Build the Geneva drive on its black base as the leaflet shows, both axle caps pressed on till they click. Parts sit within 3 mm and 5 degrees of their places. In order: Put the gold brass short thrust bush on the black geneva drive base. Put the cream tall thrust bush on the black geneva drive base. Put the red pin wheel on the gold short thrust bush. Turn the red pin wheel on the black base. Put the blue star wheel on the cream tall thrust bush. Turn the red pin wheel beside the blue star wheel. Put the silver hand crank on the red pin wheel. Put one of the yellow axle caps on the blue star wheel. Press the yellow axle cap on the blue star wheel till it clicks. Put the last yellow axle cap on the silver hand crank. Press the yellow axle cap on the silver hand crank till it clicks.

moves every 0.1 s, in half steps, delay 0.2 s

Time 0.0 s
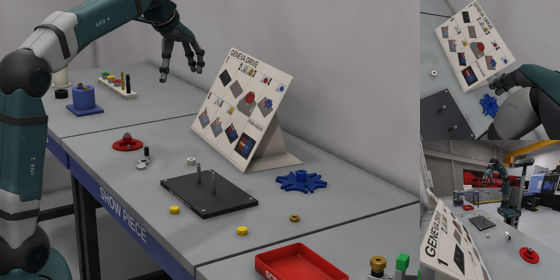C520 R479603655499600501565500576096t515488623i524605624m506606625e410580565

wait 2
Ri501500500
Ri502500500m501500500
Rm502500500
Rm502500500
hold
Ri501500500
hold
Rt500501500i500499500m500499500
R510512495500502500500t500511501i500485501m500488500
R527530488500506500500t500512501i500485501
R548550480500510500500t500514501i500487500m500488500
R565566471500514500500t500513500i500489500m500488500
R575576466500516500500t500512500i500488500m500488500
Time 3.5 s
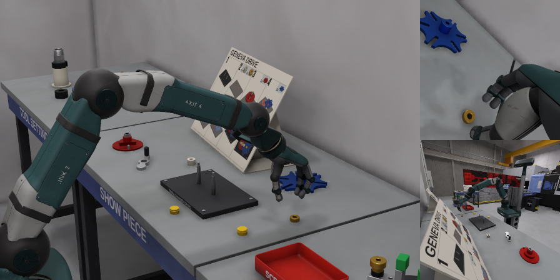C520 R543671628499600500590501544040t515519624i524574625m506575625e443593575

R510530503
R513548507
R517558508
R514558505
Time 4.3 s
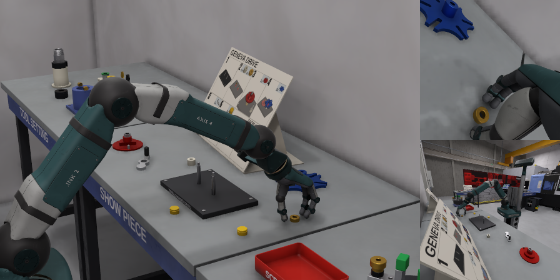C520 R546686629499600499590501544040t515519624i524574625m506575625e449598578

hold
Rt500507501i500494501m500494501
Rt500511500i500489500m500489500
Rt500511500i500488500m500488500
Rt500512500i500486500m500488500
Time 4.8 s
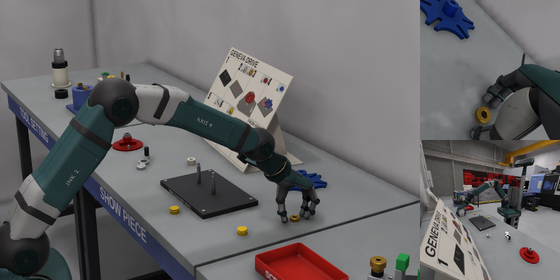C520 R547686629500600500590500544035t515522624i524572626m506572625e450598578

Rt500502499i500498499m500499499
Rt501508497i499497498m500498498
Rt501515495i499495497m500496497
Ri499493498m500494498
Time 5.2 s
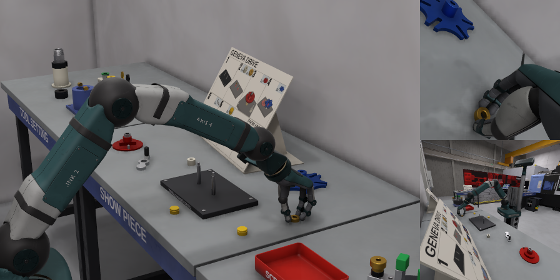C520 R547685629500600500590500543018t515529625i524562626m506562626e450598578

R496502502t501514496i499492498m500493498
R480496518500496500500t501514496
R465488539500490500500
R449474558500486500500m500493497
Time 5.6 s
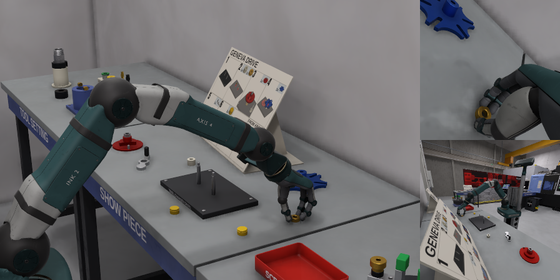C520 R546686630500600500590500544016t515532624i524562625m506562625e449598578

R438466569500484502500
R429464576500482502500
R427464580500480500500
R425464580500480500500
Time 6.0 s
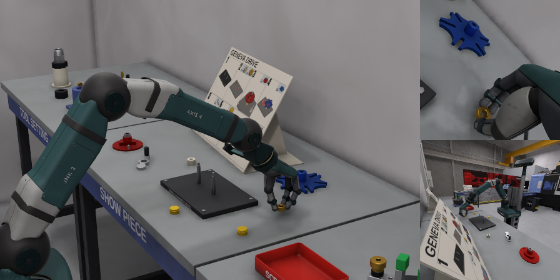C520 R537682640500600500586501551016t515531624i524562625m507562625e444595580

R425462580500482500500
R425462580500482502500
R425462582500480500500
R421466577500480500500
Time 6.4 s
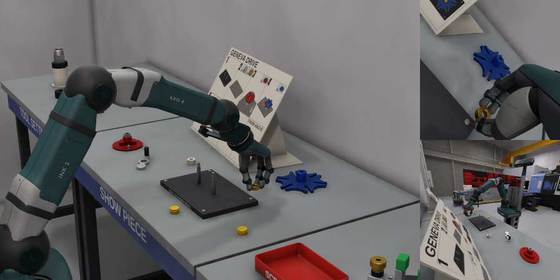C520 R522674655500600499578501562016t515531624i524562625m507562625e437592583

R415472573500480500500
R408478562500482502500
R405484550502482500500
R417490537502486500500
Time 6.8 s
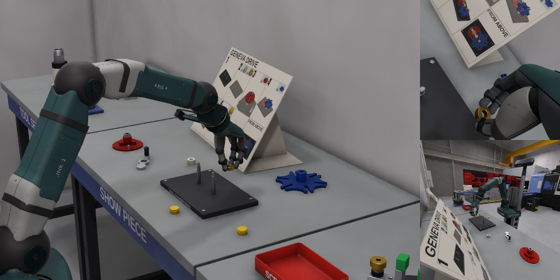C520 R504667672500600499567501574016t515531624i524562625m507562625e429590586

R435494527500488500500
R464498517
hold
R496500502
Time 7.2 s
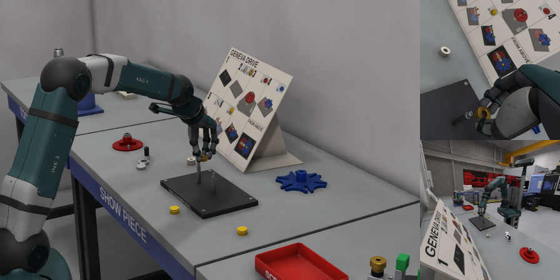C520 R491665678500600500560500580016t515531624i524562625m507562625e425588586

hold
R498500500500500500500
R498504500
R498510500
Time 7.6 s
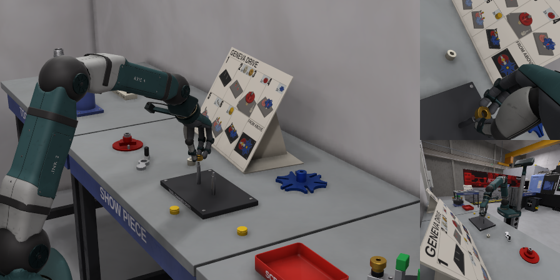C520 R489665679500600499559501581016t515531624i524562625m507562625e424588586

R498528500
R500546500
R500560500
R500564498
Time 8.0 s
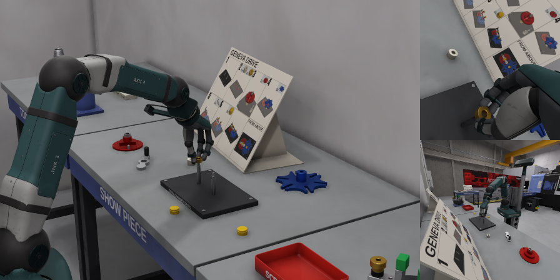C520 R488668679500600499559501581016t515531624i524562625m507562625e425589586

R498556500
R500542500
R500522500
hold
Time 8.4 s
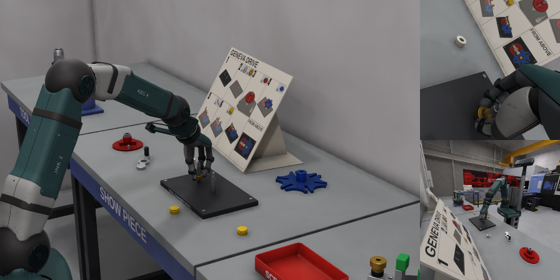C520 R488680679500600499559501581016t515531624i524562625m507562625e427591589

hold
Rt502514496
Rt501507498i499497499m500497499
R498500500t500499500i500501500m500501500
R498498500t500498500i500503500m500502500
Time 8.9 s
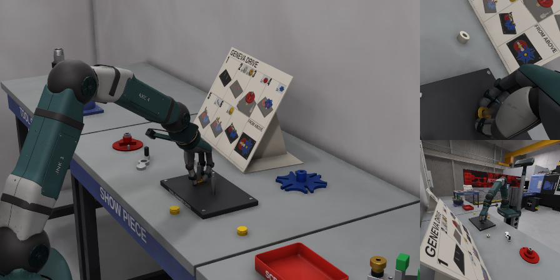C520 R488682679500600499559501581016t515531624i524562625m507562625e428591590

R500494502t500496500i500504500m500504500
R497480512500498500500t500489500i500511500m500510500
R496468526500496500500m500510500
R489468555500492500500t500493500m500507500
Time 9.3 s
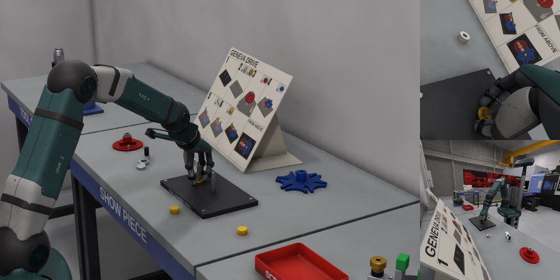C520 R488682679500600499559501581021t515529624i524564625m507565625e427591590

R485476583500490500500t500498500
R481480599502488500500
R479480603502488498500
R479480603502488498500
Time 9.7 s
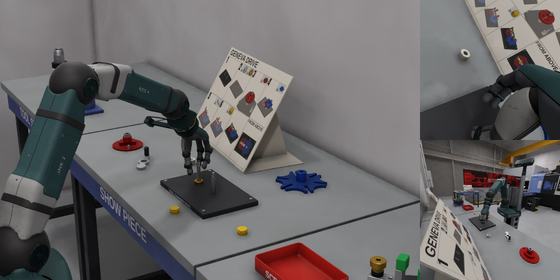C520 R486676690500600499555501583040t515519624i524574625m507574625e428594595

R479482599502490498500
R483484583502492498500
R485486563502494498500
R491492535
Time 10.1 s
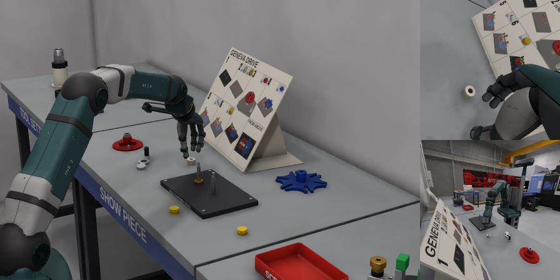C520 R483672710500600500548500588040t515519624i524574625m507575625e430603607

hold
R498500502502500500500
R498500500
R500502500
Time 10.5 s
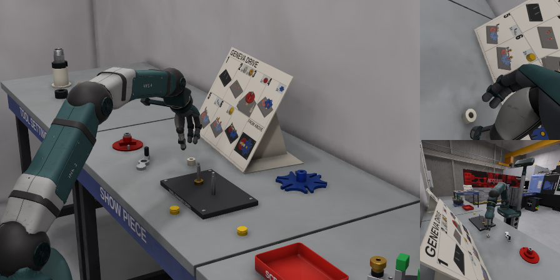C520 R481670719500600500545500589040t515519624i524574625m507575625e431609613

R504516504
R507534511
R509552517
R511558517
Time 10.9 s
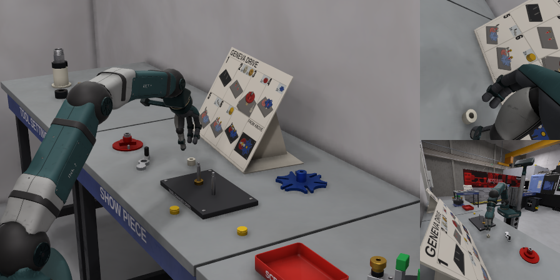C520 R481671719500600501545499589040t515519624i524574625m507575625e431609613

R507552511
R504542504
R500524500
hold
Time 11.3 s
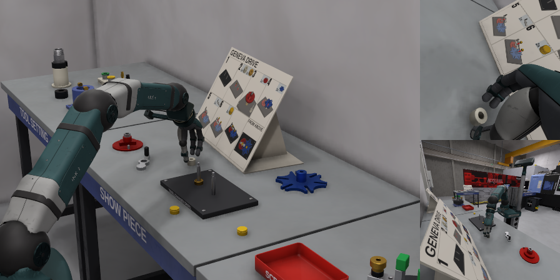C520 R483682722500600501545499589040t515519624i524574625m507575625e433615617

hold
hold
hold
Rt500506500i500495500m500495500
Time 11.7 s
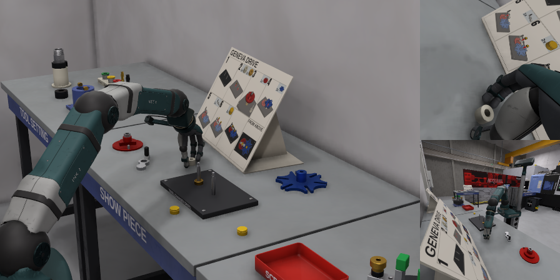C520 R483685722500600501545499589040t515519624i524574625m507575625e434615617

Rt500512500i500489500m500489500
Ri500489500m500489500
Rt500510500i500488500m500488500
Rt501500500i499500500m500499500
Rt501505498i499499499m499499498
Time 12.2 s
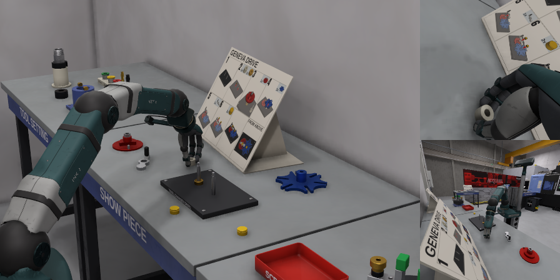C520 R483685722500600501545499589020t515529624i524564625m507564625e434615617

Rt501513496i499497498m499497497
Rt501515495i499493498m499494497
R502498496500500500500m500494498
R510488479500502500500i499492498m500492498
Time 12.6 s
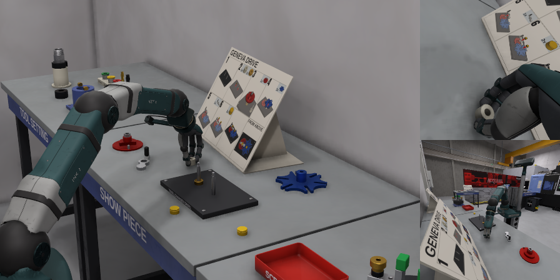C520 R483685722500600501545499589017t516532623i524563625m506564624e434615617

R518478457500506500500
R528466434500510500500
R537458421500512500500t500513496
R540454411500512500500
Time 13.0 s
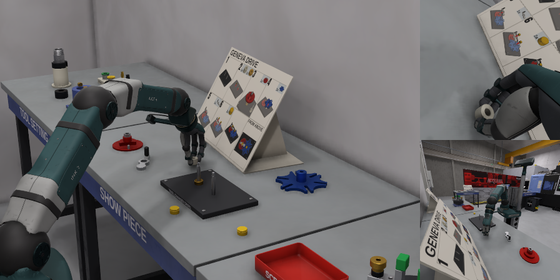C520 R485683717500600501548499588016t516532623i524563625m506563625e433612614

R542452407498514500500
R544452407498514500500
R544454407498514500500
R535462401498514500500
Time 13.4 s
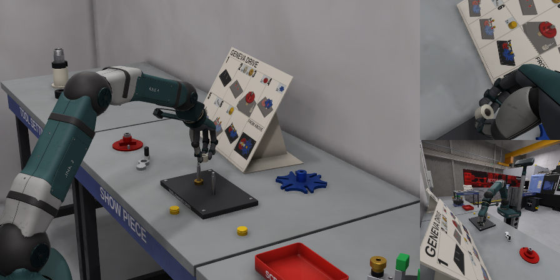C520 R493673699501600501556499583016t515532623i524562625m506563625e432601602

R523468396500514500500
R509476392500514500500
R501486396498512502500
R498494411498510502500
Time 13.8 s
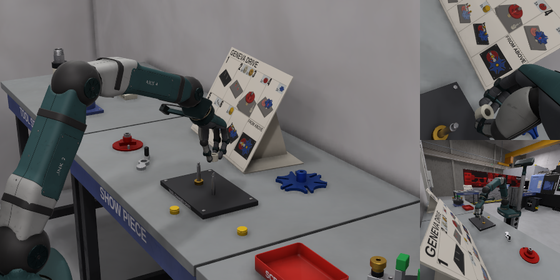C520 R499666679501600502564498577016t515532623i524562625m506563625e429592589

R496498431498508502500
R497500460
hold
hold
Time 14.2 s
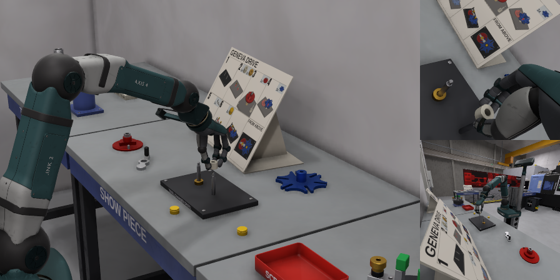C520 R498665662501600501569499572016t515532623i524562625m506563625e423585578

R502500498
Rt499513496
R502504498
R504510498
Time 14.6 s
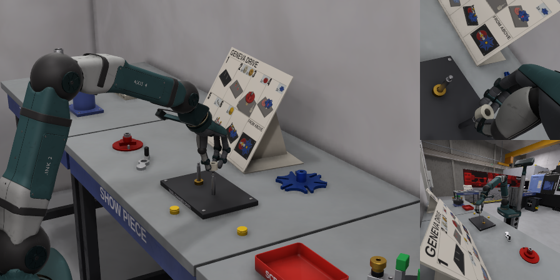C520 R498665662500600500569499572016t515532623i524562625m506563625e423585577

R504528498
R502546498
R500560500500500500500
R500564500
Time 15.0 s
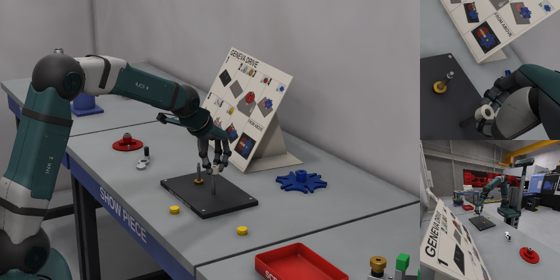C520 R498668661501600500569499572016t514532623i524562625m506563625e423585578

R502556498
R502544498
R500524498
hold
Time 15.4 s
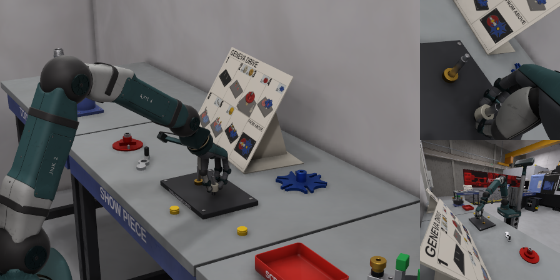C520 R498680661501600500569499572015t514531623i524562625m506562625e426587581

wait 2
Rt500507498i499497499m500497499
Rt499500500i500499500m500499500
R502498498t500498500i500502500m500502500
R502494498t500496500i500504500m500504500
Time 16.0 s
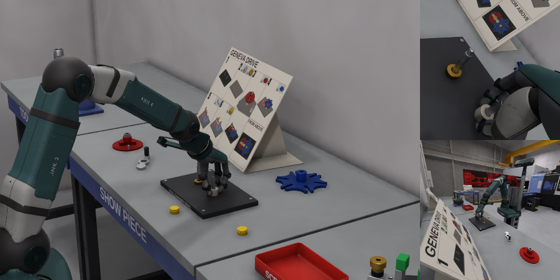C520 R498682661501600500569499572016t514531623i524562625m506562625e427588582

R509482491500502500500t500490500i500511500m500512500
R520470482502506500500t501487500i500514500m500512500
R540472459502512500500t501491500i500509500
R557480441500516500500i499504500
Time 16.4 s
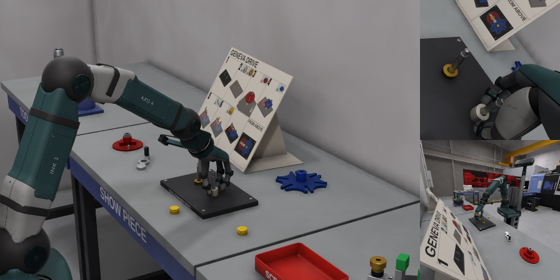C520 R500679660501600501571499571036t514521624i525573625m506572625e427587580

R568488428500520500500
R573488424500520498500t500500501
R575488422500520498500
R575488422500520498500
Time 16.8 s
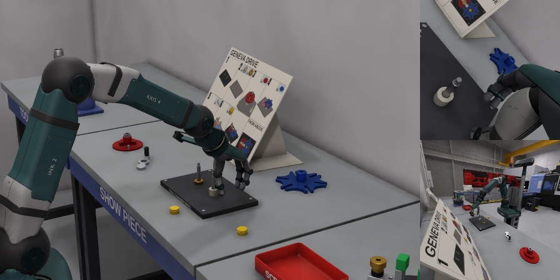C520 R511676649501600501578499562044t515517624i524577625m506576625e428586577

R575490420500520500500
R575490420500520500500
R577488420500520498500
R575488420500518498500
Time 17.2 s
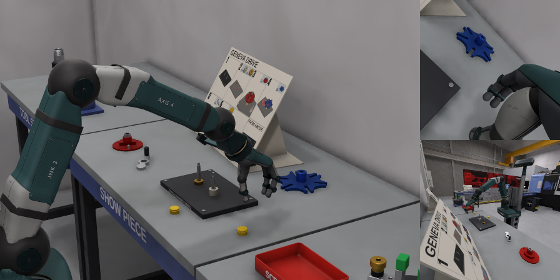C520 R526674633501600501586498551044t515517625i524577625m506576625e432587574

R573490422500518498500
R569490426500518498500
R558492437500514498500
R545492450500510498500
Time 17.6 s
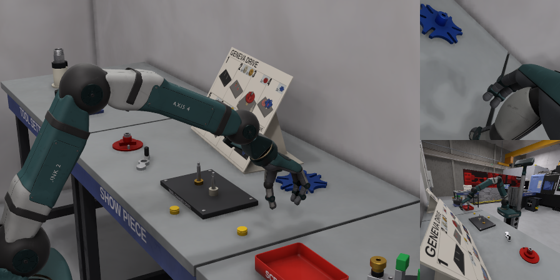C520 R542671617502600501593497537044t515518625i524577625m506576625e439589570

R527496470
R511498487500502500500
hold
hold
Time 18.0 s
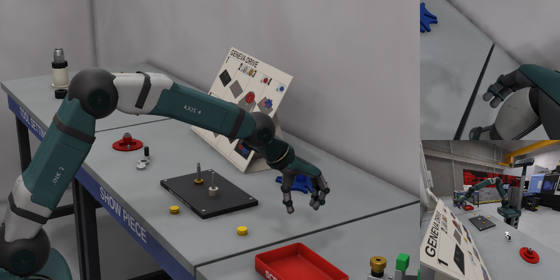C520 R548670610503600501594497533044t515518625i524577625m506576625e441590569

hold
hold
B497500504
B489500515
B476499531
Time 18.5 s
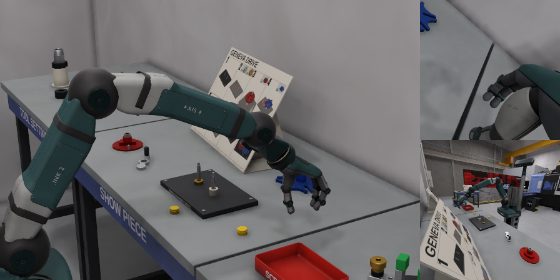C520 R548670610503600501594497533044t515518625i524577625m506576625e442591569

R496496502 B464498547
B454498560
R498498500 B447497568
R498500500 B443496574
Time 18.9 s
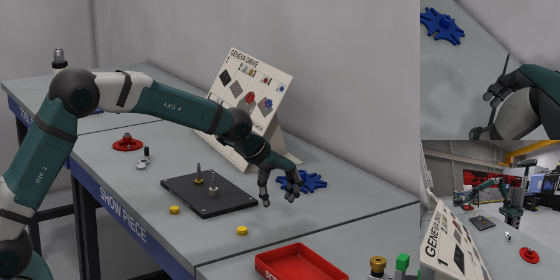C520 R531670623503600501591497542044t515518625i524577625m506576625e432591571

B442496575
B445497570
B451497562
B460498552
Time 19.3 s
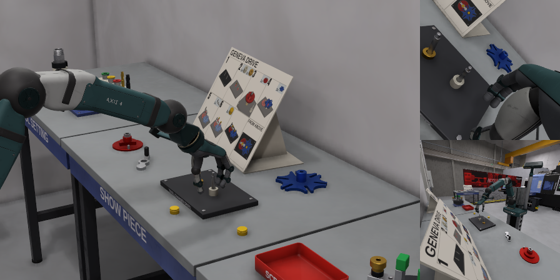C520 R491670643502600502580497560044t515518625i524577625m506576625e406590572

B471499537
R504502498 B483499520
B497500510
R504502500 B510500513
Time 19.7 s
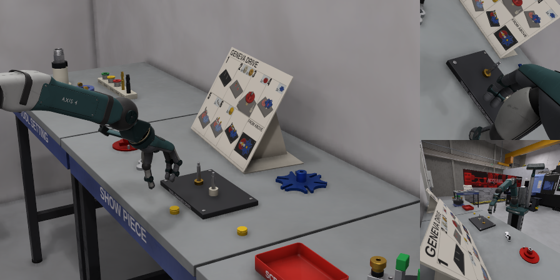C520 R464670651502600502571497570044t515518625i524577625m506576625e386590568

B522500525
R500502504 B532501541
B541502555
B550503565
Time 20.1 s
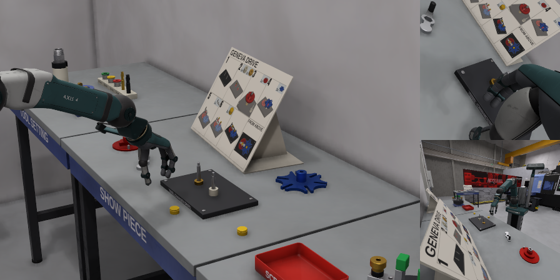C520 R462670660502600503568497573044t515518625i524577625m506576625e387590572

B556503571
R500500502 B561504576
R498500502 B562504580
B562504580
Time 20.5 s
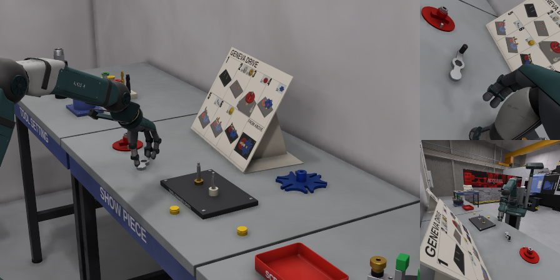C520 R450670694501600503553497585044t515518625i524577625m506576625e392590592

B560504576
B556504571
B549503562
B540502550
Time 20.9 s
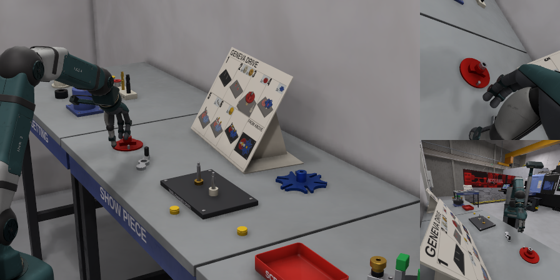C520 R427670732501600503533497594044t515518625i524577625m506576625e394590620

R500498498 B530502537
R502498498 B520501525
hold
R502498496
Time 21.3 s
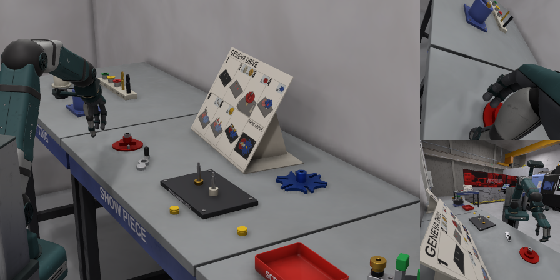C520 R410670753500600503519497598044t515518625i524577625m506576625e392590639

hold
R500500500
hold
hold
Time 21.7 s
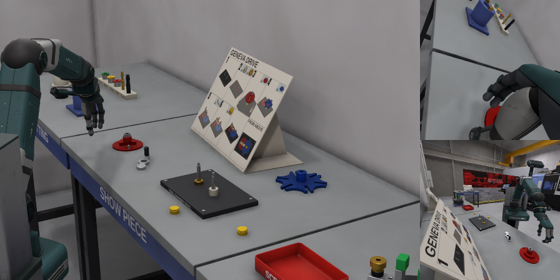C520 R409670753501600503519497598044t515518625i524577625m506576625e392590641

hold
R524496506500504500500
R549492512500508500500
R575486519500512500500
R584486521502514500500
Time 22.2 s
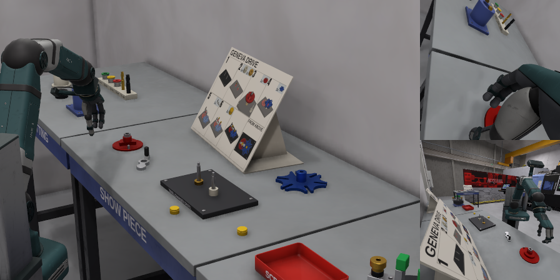C520 R411670754501600503520497598044t515518625i524577625m506576625e392591641

R580486521502512498500
R567488516502510498500
R540492507
R516498501500502500500
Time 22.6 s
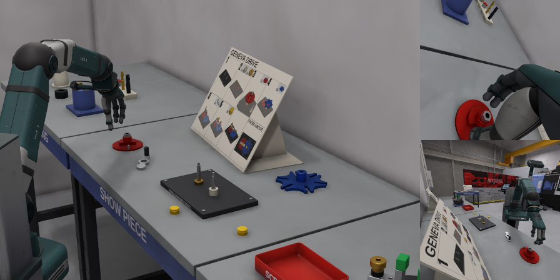C520 R426667758501600504528496596044t515518625i524577625m506576625e397594645

hold
R502500500
R502502500
R503516508
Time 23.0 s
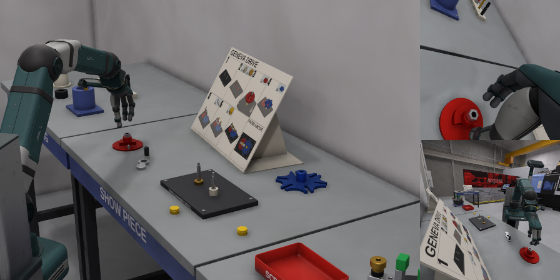C520 R431666759501600504531496595044t515518625i524577625m506576625e399595647

R507534515
R508550519
R507556517
R505554510
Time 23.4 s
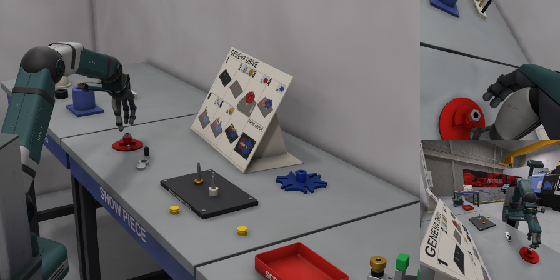C520 R432671761501600504531496595044t515518625i524577625m506576625e400597649

R502544504
R500524500
hold
hold
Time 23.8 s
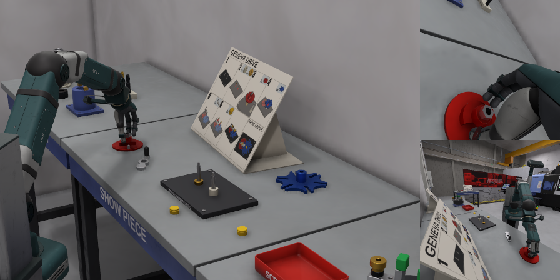C520 R433681763501600504531496595044t515518625i524577625m506576625e401601653

hold
Rt500512500i500488500m500489500
hold
Rt500513500i500488500m500488500
Rt500509500i500491500m500491500
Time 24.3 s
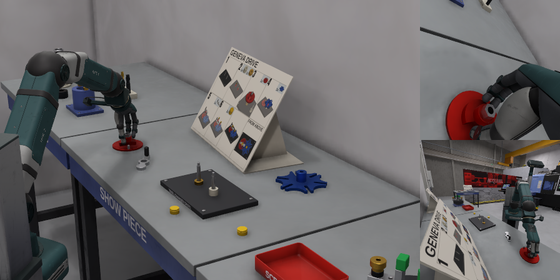C520 R433681763501600504531496595033t515523625i524571626m506571625e401601653

Rt501505498i500498499m500499499
Rt502514495i499494498m500496497
Rt503523491i498491496m500492495
hold
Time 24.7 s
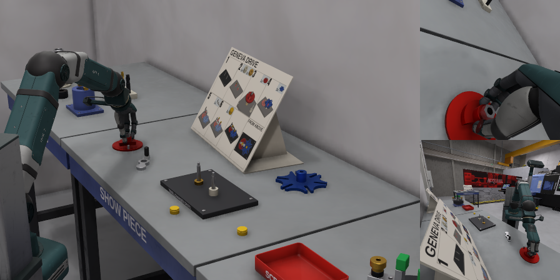C520 R433681763501600504531496595022t515528625i524565626m506565626e401601653

R507490491500502500500t502522492i498487496m499489496
R514474473500504500500i498486496
R526456452500506500500t502521493
R534442433500510500500
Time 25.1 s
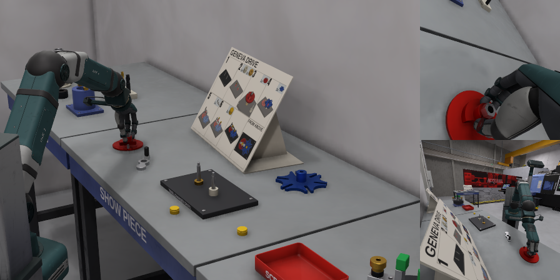C520 R434680762501600504531496595019t515531624i524566625m506565625e401600653

R543438421500512500500
R550442414500514500500
R554452410500516500500
R558462407498516500500
